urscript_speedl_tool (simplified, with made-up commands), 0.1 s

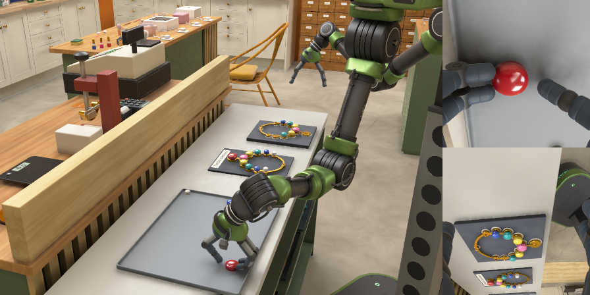R 390 616 2105, -8 97 -25, 95 0 -32, 126, tips 0 -75 146, 12 74 147, -12 74 147. L 22 779 1006, 0 100 1, -95 0 32, 39, tips 0 29 130, 12 -28 131, -12 -27 130. Base. Camera 1608, 0 41 91, 100 0 0

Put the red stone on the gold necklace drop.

right: speedl(in_tool([0.000, 0.000, 0.000, 0.00, 0.00, 0.00]), a=5)
right: rq_move(0)
right: set_thumb([0.000, 0.000, 0.000])
right: set_index([0.000, 0.000, 0.000])
right: set_middle([0.000, 0.000, 0.000])
left: speedl(in_tool([0.004, -0.022, 0.002, 0.00, 0.00, 0.00]), a=5)
left: rq_move(177)
left: set_thumb([0.000, 0.000, 0.000])
left: set_index([0.000, -0.004, -0.010])
left: set_middle([0.000, 0.000, 0.000])
set_base([0.000, 0.000, 0.00])
